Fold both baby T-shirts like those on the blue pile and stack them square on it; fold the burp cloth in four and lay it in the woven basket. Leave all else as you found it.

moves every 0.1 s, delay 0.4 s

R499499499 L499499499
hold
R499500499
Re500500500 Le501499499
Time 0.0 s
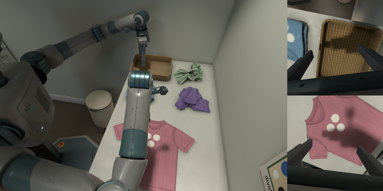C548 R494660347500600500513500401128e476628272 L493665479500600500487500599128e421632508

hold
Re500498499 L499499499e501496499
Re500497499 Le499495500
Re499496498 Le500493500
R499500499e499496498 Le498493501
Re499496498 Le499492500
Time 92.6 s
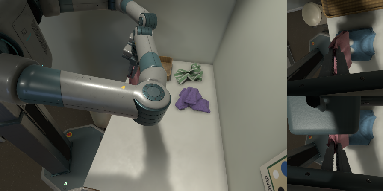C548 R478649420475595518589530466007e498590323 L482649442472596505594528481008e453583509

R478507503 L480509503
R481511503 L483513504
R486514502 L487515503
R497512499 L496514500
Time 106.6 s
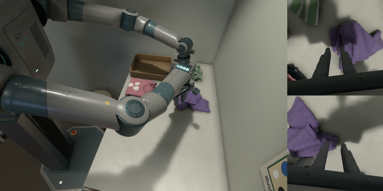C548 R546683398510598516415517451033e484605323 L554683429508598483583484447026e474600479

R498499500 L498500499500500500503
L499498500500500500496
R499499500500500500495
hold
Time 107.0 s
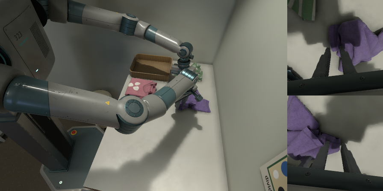C548 R548689400505597522414516452033e483608326 L554689425505597477585484450026e474604475

hold
hold
R498499499 L498499500
R498503497 L498502500
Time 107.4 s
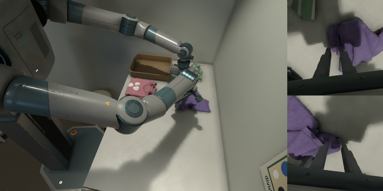C548 R548689400505597523414516452036e483608326 L553689425504597477585484450024e474604475

R498507496 L497505501
R499509495 L497507501
R499509495 L497507501
R499506497 L497506501
R498504499
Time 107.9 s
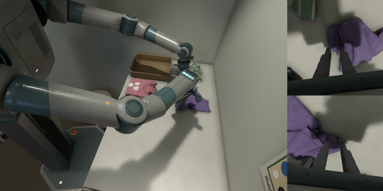C548 R548689400505597523414516452031e483608326 L553690425504597477585484450024e474604475

R499502500
R499502500
R499502500 L499500499
R499502500 L499501499
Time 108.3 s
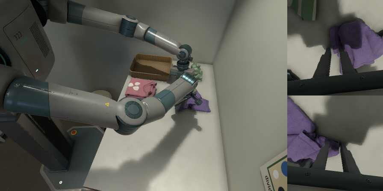C548 R548693398505597523414515452031e482610326 L553692426504597477585484450024e473606475

hold
R499502500500500500494 L499501499500500500496
L500501499
R501501501500500499489 L500501498500500500495
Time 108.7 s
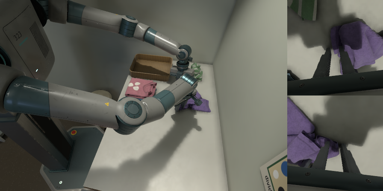C548 R548694398505597523414515452031e482610327 L553693426504597477585484450024e473606475

R501501501
R502501502500500499491 L500500498500500500495
R502500502
R501500501501500500497 L501501498500500500497
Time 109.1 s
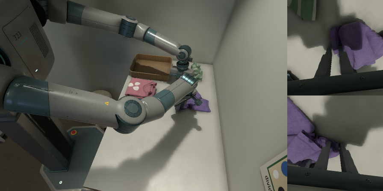C548 R548694398504597522414515452026e482610328 L553693426505597477585484450020e473606474

R501500501
R501500501500500500495 L500500498501500500495
R501501501 L500500499
R501501501 L500501499
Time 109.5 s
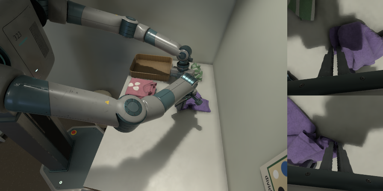C548 R548694399505597522414515452011e482610329 L553693425504597477585484450010e474607473

hold
hold
hold
R497497496499502500500 L499495500
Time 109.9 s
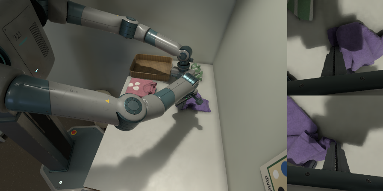C548 R549694400505597523414515452003e482610331 L554694425504597477585484450002e474606472

R495492492499503500500 L499489501501499499500
R492485487498505500500 L499479503502498499500
R490478483497507500500 L499470505502497499500
R487470480496509501500 L498461504503496499500
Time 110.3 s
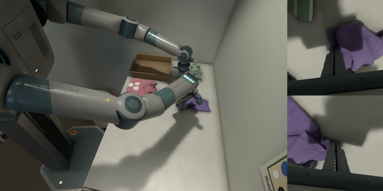C548 R550694400505597522414515452003e482609331 L554694425504597477585485450002e474606471

R486465478496510501500 L497457504503495499500
R487464478496511502500 L495455502503495500500
R489465478497511502500 L495453501503495501500e505474507
R490467481497512502500 L494452499503495501500
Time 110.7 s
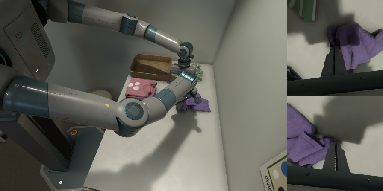C548 R547689395507598519410514458003e483608324 L554686426506598480586484452002e474604475

R491467482498512502500 L494451499503494502500
R490467485498512502500 L493451499503494502500
R490466485499511502500 L494449498503495502500
R491466486498511502500 L494450498503495502500
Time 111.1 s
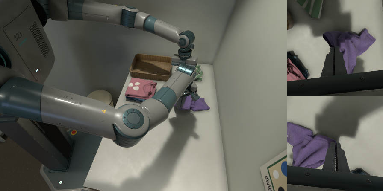C548 R543676387508599514405512470003e484602313 L553670427508598484589486457002e475596482

R491467485498511502500 L493452499503495502500e506472496
R492466486498510501500 L493453497502495502500
R492465485499509501500 L492453496502495501500
R491464484499508501500 L492452494502496501500
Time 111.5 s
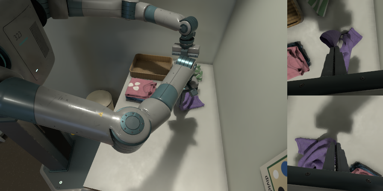C548 R540665382508599510402509484003e485597306 L551652426507599488592489463002e476586484

R489463481498508501500 L492452493502496501500
R487462481498508501500 L490454492502496501500
R487460482498508501500 L487455490502496500500
R486460483498507501500 L485456489502496500500e503473492
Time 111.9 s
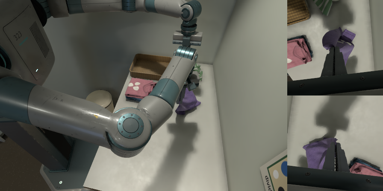C548 R538652377508599508400508496003e485591301 L549635425506599491594491468002e478576484

R485460484497507501500 L484455489502496500500
R483461483497507501500 L483454488502497500500
R483460482498506500500e498476487 L482453486502497500500
R483460482498505500500e497468485 L482454486502497500500
